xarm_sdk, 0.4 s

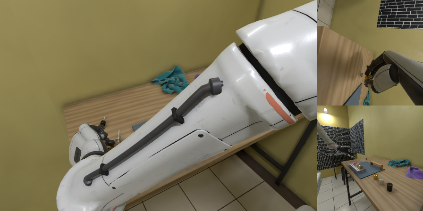R 531 323 77, 55 -60 -58, 74 68 0, 10, tips 21 49 176, 34 81 178, 9 79 178, -14 61 79, -31 60 72. Camera 112 348 513, 75 -33 -58, -42 -91 -3
arm.set_servo_cartesian([531.4, 323.0, 77.2, 179.7, 54.8, 132.4])
arm.set_gripper_position(61)
arm.move_thumb(21.3, 48.8, 176.4)
arm.move_index(34.2, 81.0, 178.1)
arm.move_middle(8.7, 78.9, 177.6)
arm.move_ring(-14.1, 60.8, 79.3)
arm.move_little(-31.2, 59.7, 71.9)

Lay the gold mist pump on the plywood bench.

arm.set_servo_cartesian([531.4, 322.9, 47.3, 179.8, 55.0, 132.5])
arm.set_gripper_position(0)
arm.move_thumb(22.9, 60.8, 173.2)
arm.move_index(32.0, 71.4, 174.9)
arm.move_middle(8.6, 75.5, 176.2)
arm.move_ring(-14.8, 60.4, 79.6)
arm.move_little(-30.4, 59.3, 72.3)
